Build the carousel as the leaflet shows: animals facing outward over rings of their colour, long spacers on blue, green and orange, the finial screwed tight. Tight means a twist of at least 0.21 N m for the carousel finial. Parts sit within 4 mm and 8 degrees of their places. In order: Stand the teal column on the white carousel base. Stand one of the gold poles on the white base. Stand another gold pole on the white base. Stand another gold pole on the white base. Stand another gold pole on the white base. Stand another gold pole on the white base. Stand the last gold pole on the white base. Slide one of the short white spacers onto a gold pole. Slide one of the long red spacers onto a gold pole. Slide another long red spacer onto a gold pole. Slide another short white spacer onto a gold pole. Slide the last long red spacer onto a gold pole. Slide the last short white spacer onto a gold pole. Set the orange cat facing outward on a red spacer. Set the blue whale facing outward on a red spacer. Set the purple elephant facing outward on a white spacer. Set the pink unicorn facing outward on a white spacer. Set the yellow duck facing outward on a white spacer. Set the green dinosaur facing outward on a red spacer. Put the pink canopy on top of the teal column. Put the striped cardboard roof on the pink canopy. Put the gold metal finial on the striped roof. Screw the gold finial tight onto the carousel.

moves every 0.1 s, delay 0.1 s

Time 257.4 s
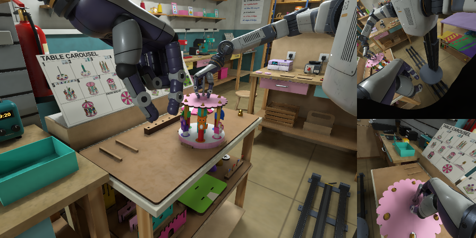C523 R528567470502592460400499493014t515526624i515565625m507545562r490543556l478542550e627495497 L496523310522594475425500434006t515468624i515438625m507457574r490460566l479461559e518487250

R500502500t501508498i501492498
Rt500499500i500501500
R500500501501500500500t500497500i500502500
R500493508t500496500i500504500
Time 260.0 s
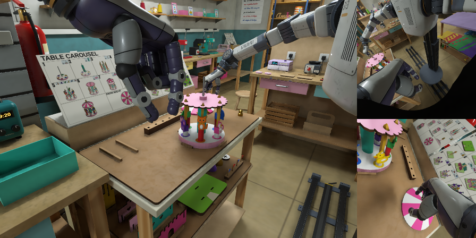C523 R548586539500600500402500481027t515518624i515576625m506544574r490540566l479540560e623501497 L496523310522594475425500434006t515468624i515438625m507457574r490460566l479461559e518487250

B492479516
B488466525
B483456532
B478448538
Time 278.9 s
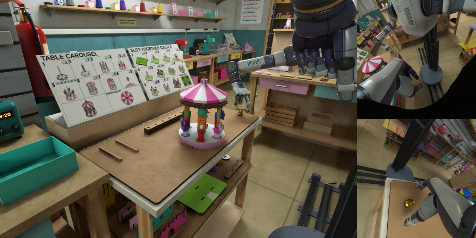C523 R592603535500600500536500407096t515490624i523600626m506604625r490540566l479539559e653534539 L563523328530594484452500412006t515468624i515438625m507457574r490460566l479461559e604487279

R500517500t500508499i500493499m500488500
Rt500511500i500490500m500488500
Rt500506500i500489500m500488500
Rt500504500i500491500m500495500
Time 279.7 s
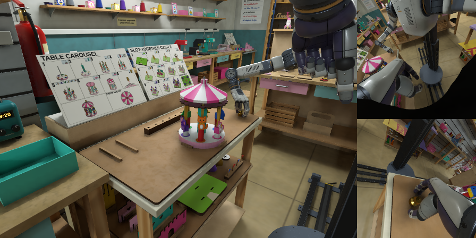C523 R592612535500600500536500407050t515514625i523579626m506579626r490540566l479539559e652537537 L563523328530594484452500412006t515468624i515438625m507457574r490460566l479461559e604487279

R500500500t500503500i500498500m500498500r500500501l500501500
Rt500504500i500496500m500495500l500500501
Rt500503500i500496500m500495500r500500501
Rt500504500i500495500m500495500
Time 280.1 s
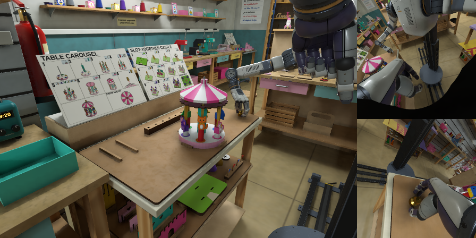C523 R592612535500600500536500407043t515518624i523575625m506576625r490540566l478539559e652537537 L563523328530594484452500412006t515468624i515438625m507457574r490460566l479461559e604487279

Ri500495500m500495500
Rt500503500i500495500m500495500
Rt500503500i500495500m500495500
Rt500504500i500495500m500495500
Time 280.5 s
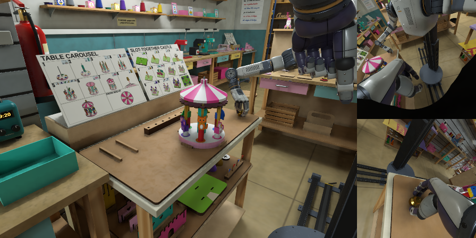C523 R592612535500600500536500407033t515522624i523570625m506570625r490540566l478539560e652537537 L563523328530594484452500412006t515468624i515438625m507457574r490460566l479461559e604487279

Ri500495500m500495500
Rt500504500i500495500m500495500
Rt500504500i500495500m500495500
Rt500499500i501500500m500498500
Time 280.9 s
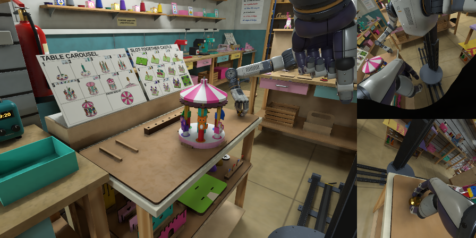C523 R591612535500600500536500407024t515525624i523564626m506564625r490540566l478539560e652537537 L563523328530594484452500412006t515468624i515438625m507457574r490460566l479461559e604487279

Rt500504499i500498499m500499499r500500499l501500499
Rt500509498i499496498m500497498r500500497l501501498
Rt501511498l501500497
R499493499t501508498r500500497
R497481497500499500500t501508498i500495499m500496499r500500497l501500497
R491466491500496500500r500500497e499484510
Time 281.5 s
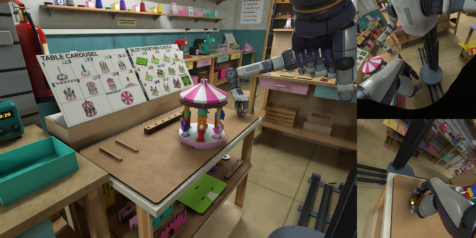C523 R591612534500600500536500407021t515527624i523563625m506563625r490540564l479539557e652537538 L563523328530594484452500412006t515468624i515438625m507457574r490460566l479461559e604487279

R482456481500494500500i499495499r500500497l501500498
R472450471500492500500t501509498r500500497l500500498
R465448464500491500500m500495498l500500498e470482510
R463449460499490500500t501510498i499494498r500501497l500500498e462481509
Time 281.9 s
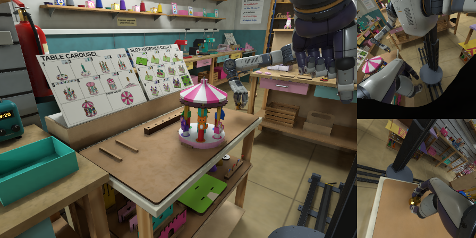C523 R587599530499600500541500409021t515527624i524562625m506562625r490540561l480539555e649532541 L563523328530594484452500412006t515468624i515438625m507457574r490460566l479461559e604488279

R462450459499491500500t501511497l500501498e457485505
R461452458499491500500e453501495
R460452458500491500500r499501498e448511487
R458453456499490500500t501511498l500501499e443507484
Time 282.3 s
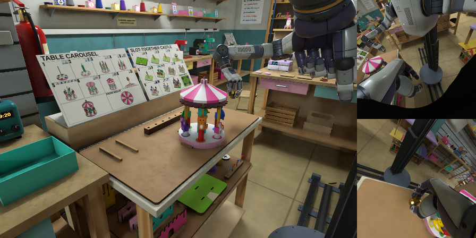C523 R571577513500600500553500416020t515527624i524562625m506562625r490541558l479540552e634527543 L563523328530594484452500412006t515468624i515438625m507457574r490460566l479461559e604488279

R457453455499490500500e439493485
R458455456500491500500e439482484
R458456456500491501500r500502499l500501500e439476481
R458456456499491501500e440472477
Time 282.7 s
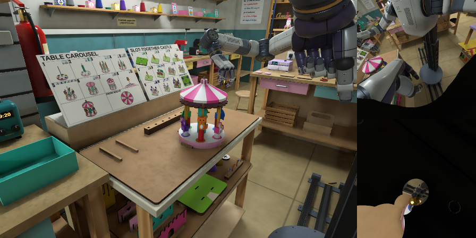C523 R557562498500600500563500422020t515527624i524562625m506562625r490542556l478541551e611526537 L563523328530594484452500412006t515468624i515438625m507457574r490460566l479461559e604488279

R458458456499490501500e441465474
R460462458500491500500e447463471
R463468461500492500500e454462470
R469479467500494501500e465469473
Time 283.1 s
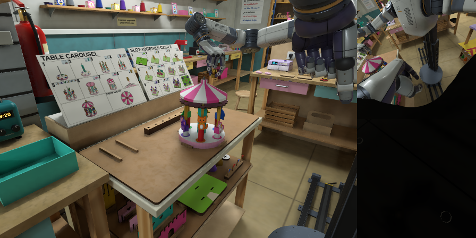C523 R539544479500600500573500432020t515527624i524562625m506562625r490543556l478542551e588514527 L563523328530594484452500412006t515468624i515438625m507457574r490460566l479461559e604488279

R478494476500495501500e477477480
R487503486e486487487
hold
R498501499
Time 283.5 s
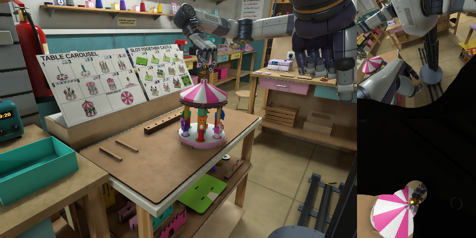C523 R530539470500600500578500437020t515527624i524562625m506562625r490543556l478542551e577504518 L563523328530594484452500412006t515468624i515438625m507457574r490460566l479461559e604488279

hold
hold
hold
R499502501
R499504503e500498501
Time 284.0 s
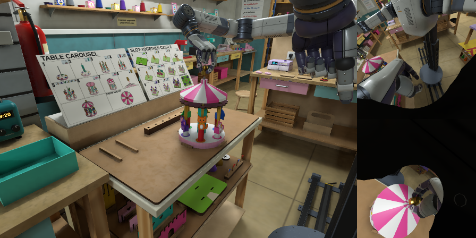C523 R529540469500600500578500437020t515527624i524562625m506562625r490543556l478542551e577504518 L563523328530594484452500412006t515468624i515438625m507457574r490460566l479461559e604488279

Re501496502
hold
R500500500
hold
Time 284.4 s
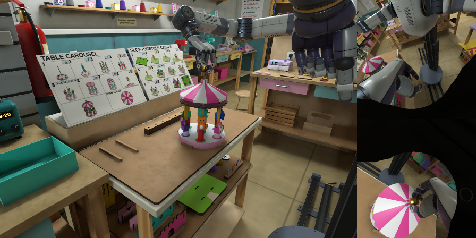C523 R529541470500600500578500437020t515527624i524562625m506562625r490543556l478542551e577503519 L563523328530594484452500412006t515468624i515438625m507457574r490460566l479461559e604487279

hold
hold
R500502500
R501504500
R501505499
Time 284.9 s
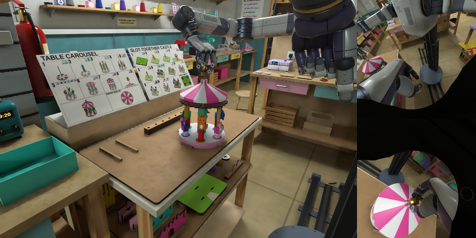C523 R529541470500600500578500437020t515527624i524562625m506562625r490543556l478542551e577503518 L563523328530594484452500412006t515468624i515438625m507457574r490460566l479461559e604487279

R500506499
R499506499
R499506499
hold
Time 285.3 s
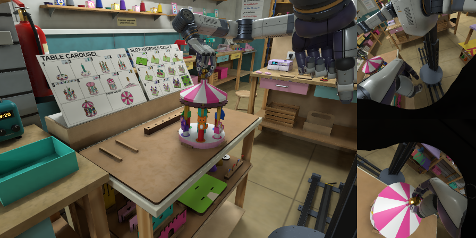C523 R529544469500600500578500437020t515527624i524562625m506562625r490543556l478542551e577504518 L563523328530594484452500412006t515468624i515438625m507457574r490460566l479461559e604487279

hold
hold
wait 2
R499501500500512500500t501514496i499493498m500493497r500500501
R499501500500526500500t502524492i498488496m500489495
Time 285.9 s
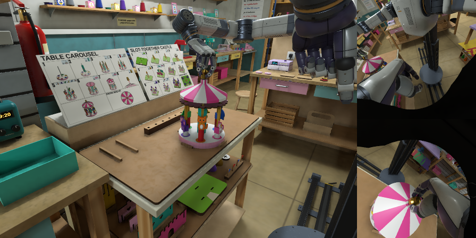C523 R529544469500600500578500437020t516527624i524562625m506562625r490543556l478542551e577504518 L563523328530594484452500412006t515468624i515438625m507457574r490460566l479461559e604487279

R499501500500541500500t503530488i497485494m500486493
R499501500500550500500e532502532
R499501500499555500500t503530488i497484494m499484493r500500499
R499501500499556500500e539495533
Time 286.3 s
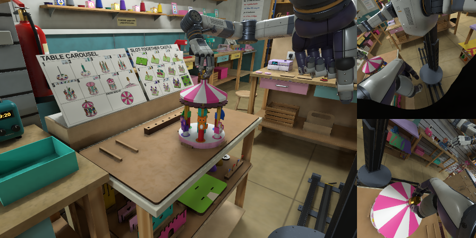C523 R528544469500600501533501406019t516529624i524562625m507562625r490543557l478542551e585506527 L563523328530594484452500412006t515468624i515438625m507457574r490460566l479461559e604488279

R499501500499557500500
R499501500500556500500
R499501500500554500500
R499501500499550500500
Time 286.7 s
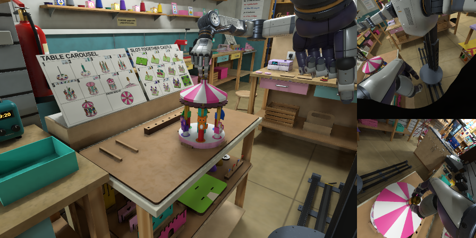C523 R528544469500600501468500405018t516529624i524561625m506562625r490543556l478542551e600504538 L563523328530594484452500412006t515468624i515438625m507457574r490460566l479461559e604488279

R499501501499549500500
R499501500499549500500
R499502500500551500500
R499502500500553500500
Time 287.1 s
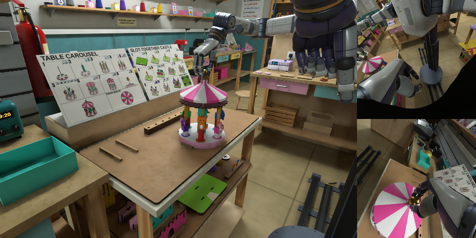C523 R528544469500600500413500451018t516529624i524561625m506562625r490543556l478542551e606502542 L563523328530594484452500412006t515468624i515438625m507457574r490460566l479461559e604488279

R499501501500549500500
R499501500500538499500
R499501500500527499500
R499501500500521499500
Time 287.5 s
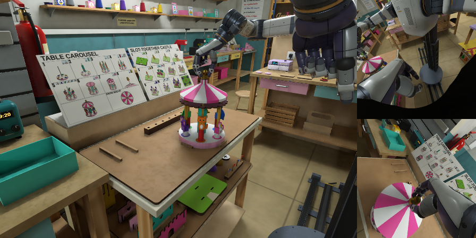C523 R528544469499600499400499506018t515529624i524561625m506562625r490543556l478542551e600503538 L563523328530594484452500412006t515468624i515438625m507457574r490460566l479461559e604488279

R500501501500519499500
R500502500501519499500
R499502500501521499500
R500502500500526499500e479503483
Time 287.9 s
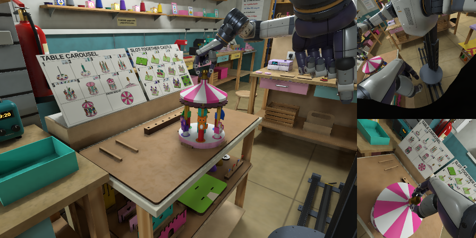C523 R528544469499600499404499528018t515529624i524561625m506562625r490543556l478542551e595505534 L563523328530594484452500412006t515468624i515438625m507457574r490460566l479461559e604488279

R500502501500525499500
R500502500500516499500
hold
hold
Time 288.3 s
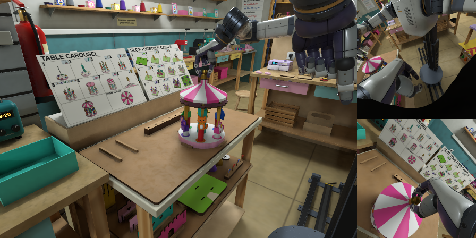C523 R528544469499600500417499556018t515529624i524561625m506562625r490543556l478542551e588506529 L563523328530594484452500412006t515468624i515438625m507457574r490460566l479461559e604488279

hold
R500502500500499499500t503524491i497487496m500487494 L498493510500494499500t500496500i501504500
R499502500500496499500t501510498i499495499m500495498 L496486521499487499500t500495500
R499502500500484499500t500499500i500501500m500501500 L494486539499479498500i501505500
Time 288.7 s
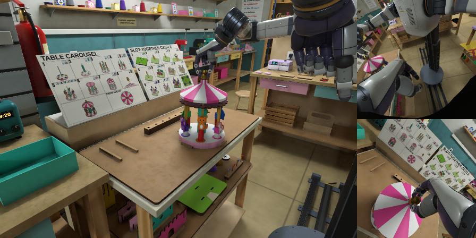C523 R528544469499600500417499556018t515529624i524561625m506562625r490543556l478542551e588506529 L563522329530594484454500411005t515468624i515439625m507457574r490460566l479461559e604487279

R500502500500470499500t500497500i500503500m500503500 L495493554499473497500t500496500i500505500e494495504
R500502500500455500500t500496500i500505500m500505500 L494505564500469496500t500496500i500504500e494496504
R500502500500445500500t500493500i500510500m500510500r500499502l500500502 L494513567500468497500t499496500i500505500
R500500500500443500500t500494500i500508500r500498506l501498505e535489523 L493519563501469497500t500496500i501505500
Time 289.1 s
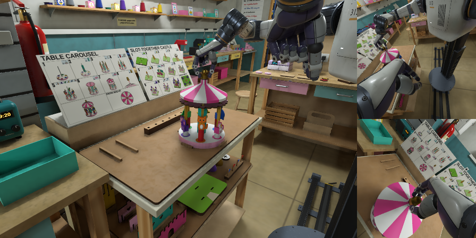C523 R528545469500600500401500516026t515524624i524565625m506566625r490543556l478542551e595505535 L561520351538592496490500401000t515462624i516445626m506456574r490460566l479461559e601486281

R500498500499445501500t500498500i500505500m501505500r500498504l500498503 L494522558501471497500t500498500i501503500
R500498500499448501500r500497504l501498505e517489510 L493525553502472497500t500494498i501506498r500500499
R499499500499450501500r500498504l500499504 L492528550502473498500t501488496i502512496m500500497r500500497l500499498
R499499500499450501500 L491530549502473498500t501484494i502516494l501500497
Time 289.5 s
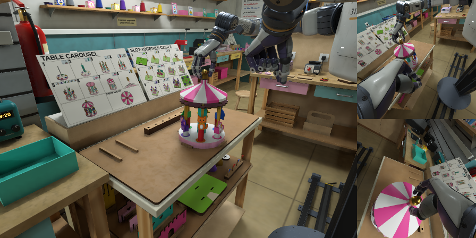C523 R528545469500600501415501447036t515521624i524572625m506572625r490540561l478539556e605501541 L559528374541591511527500404000t515459624i517448626m506456574r490460565l479461559e598486283

R499499500499449500500 L490533548502472498500m500500497r500500497l501500497
R500500500499449500500r500501502l501500501 L490535547502472498500i503515494m500500497r500500497l501500497e481496516
R500500499499452500500 L490535543502474499500t502488496i502511496m500500497r500500497
R500500499499456500500e474505483 L491532538502476499500i502511496m500500497r500500497l500500498e477485523
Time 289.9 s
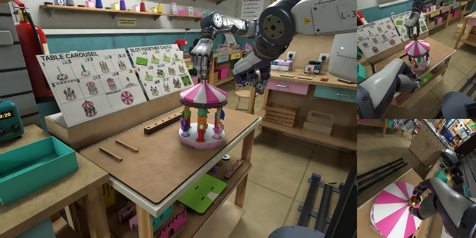C523 R528544469500600500458500409036t515521624i524572625m507572625r490539564l478539559e602502539 L555539390538589525556500417000t514459624i517450625m507456570r490460562l480461556e591488287

R500499500500460500500 L492530534502478499500t502485495i501514494m500500497r500500497l500500498e476487525
R500500500500462501500 L493530532502479499500t502486495i502513495m500500497l500499498e476499525
R500500500500462501500 L493531531502480499500t502487496i502512496m500500497r500499498e479529521
R500500500500461500500 L492532531502480500500t502485494i502514494m500499498l500499499
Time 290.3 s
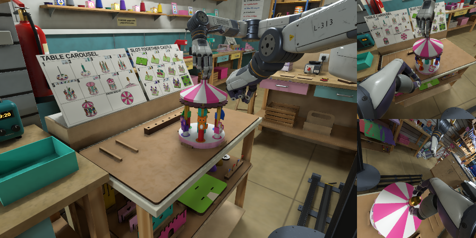C523 R529544469499600499519499402036t515521624i524572625m507572625r490540565l479539559e592504532 L552552406530587538580500440000t514458624i517449626m507456566r491460558l479460553e582484297

R500500499501458500500e470495473 L489535532502477500500t502488496i501512496m500499498l500499499
R500500499501450500500 L487543538502472500500t501498500i500499500m500500502r499499501l500500501
R500500500501443501500e467489464 L485550543503468500500m500501505r499500504l500501504
R500501500501439500500e468475463 L484555546504466500500t503483494i503514494
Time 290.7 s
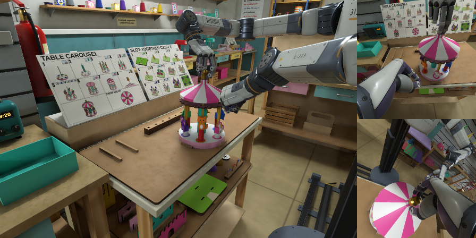C523 R529544469499600499564500423036t515521624i524572625m507572625r490540566l479539559e581503523 L548564418520586547592499462000t514459625i517449625m507456564r490459558l479459552e576504306

R500500501501442500500e474464468 L484556544504466501500t503482494i503517494m500499500r500499500l500499500
R500499501501450500500e481464474 L485557542504466501500m500500497r500499497l501499498
R501499501501463500500e489473482 L486555538503468501500m500500497
R500500501501479500500 L488551534503470501500t502506502i492495502m500500499l500500499
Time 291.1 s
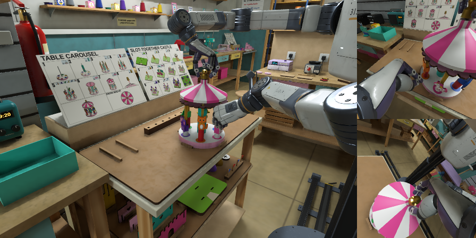C523 R529544469500600499599500487036t515521624i524572625m507572625r490540566l479539559e571493511 L541584435499584555600499504000t513451623i524455624m507456567r490458560l478459554e575533327

L490546527502476502500m500500503r500501502l500501502
L492537520501485502500t502506502m500500505r500501505l500501504
R500500500 L494527512t507489496i500511495m500500502r500500502l501500502e508512524
L498515505m500500497r500499498l500499498
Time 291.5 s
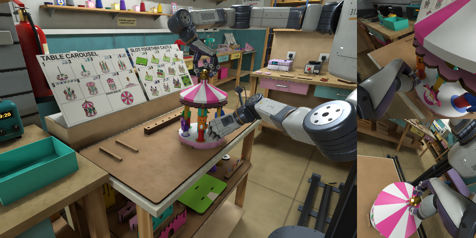C523 R529544470500600500600500506036t515521624i524572625m507572625r490540566l479539559e569489508 L536603447480581554594500535000t508453623i518453624m506456570r490459562l478460556e582549347

Lt508489496m500500497r500500497l501499498
Lm500500497r500499497l500499498
Lm500500497r500499497l500499498
hold
L500502500m500500497r500499498l500499498
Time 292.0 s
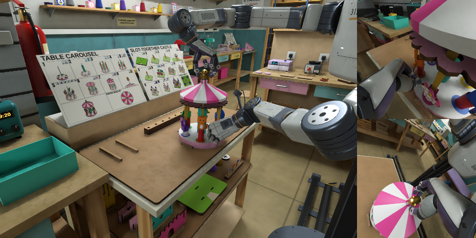C523 R529544469500600500600500506036t515521624i524572625m507572625r490540566l479539559e569489508 L536605448479582554593500536000t508451622i519455623m506455566r490458558l478459553e582550350

L500504500
L500506500m500500498r500499499
L500507500
L500507500
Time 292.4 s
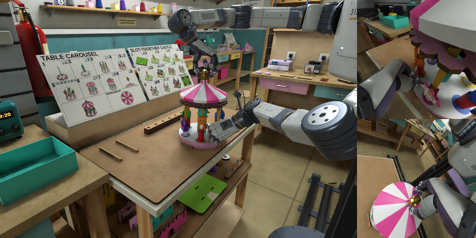C523 R529544469500600500600500506036t515521624i524572625m507572625r490540566l479539559e569489508 L536606448479582554593500536000t508451622i519455623m506455564r490457556l478458551e583550351

L500508500m500500499
hold
L499507499
hold
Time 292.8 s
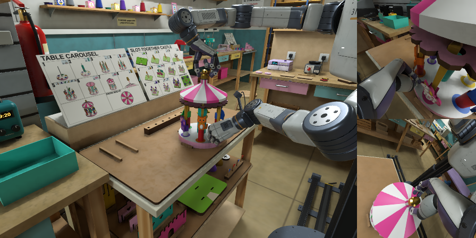C523 R529544469500600500600500505036t515521624i524572625m507572625r490540566l479539559e569489508 L536607448479581554593501535000t509450621i519455623m506455563r490457556l478458551e583551351

hold
hold
Rt500505500i500495500m500495500
Re501495500
Ri500495500m500495500
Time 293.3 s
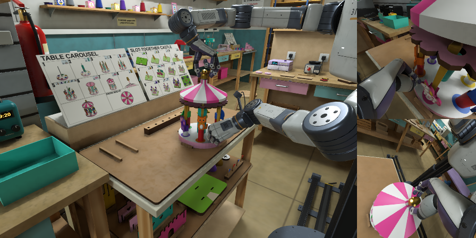C523 R529544469500600500600500505032t515523624i524570625m507570625r490540566l479539559e569489508 L536607448479581554594501535000t509450621i519455623m506455563r490457556l478458551e583551351

R498501500t500499500i500495500m500495500
R498501501500500500500i500495500m500495500
R498501501i500495500m500495500
Ri500495500m500495500
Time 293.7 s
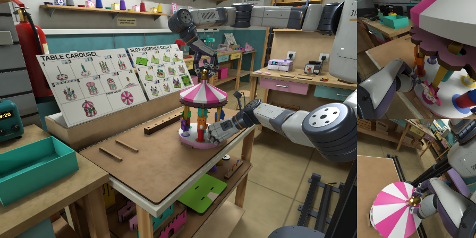C523 R529544469500600500600500505026t515523624i524563625m507564625r490540566l479539559e569488508 L536607448479581554594501535000t509450621i519455623m506455563r490457556l478458551e583551351

Ri500494500m500495500
Rt500501500i499499500m500499500
Rt500509498i499496498m500497498
Rt501520495i498491496m499492496r500501498l500500498
Rt503530490i497485494m499487493r500500497
Rl501500497
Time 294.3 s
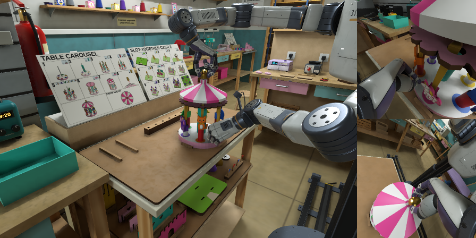C523 R529544469500600500600500505022t515524624i524561625m507561625r490540565l479539559e569488508 L536607448479581554594501535000t509450621i519455623m506455563r490457556l478458551e583551351

R498500501500501500500t503521494i498488496m499490496r500500497
R498500501500507500500r500500497l501501498
R498500500500520500500l500500498
R498500500499534500500r500500497l500500498e510501516
